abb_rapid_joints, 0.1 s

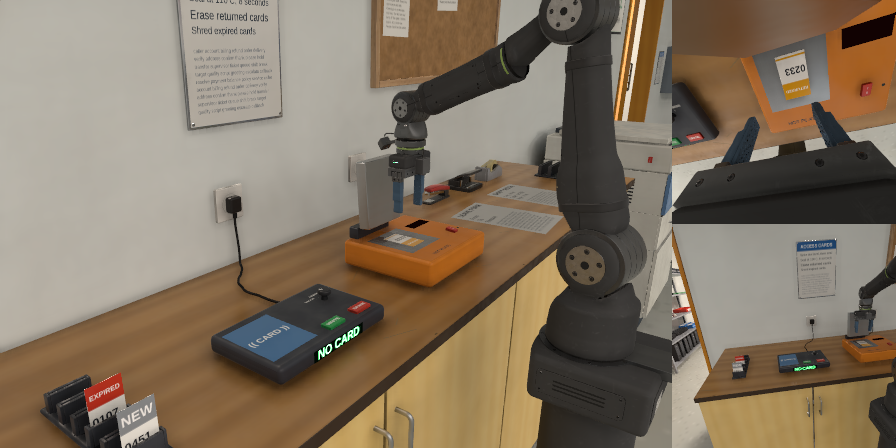R joints 9 17 96 0 67 -10, 465 -73 174, 0 1 -100, 0 -100 -1, 76. Camera -192 1010 532, 60 -74 -31, -78 -63 -1
MoveAbsJ [9.5,17.1,95.8,0.3,67.4,-9.6], vmax, fine, tool0;
g_MoveTo 76.0;

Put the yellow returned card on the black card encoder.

MoveAbsJ [11.5,20.9,95.7,0.0,63.4,-11.5], vmax, fine, tool0;
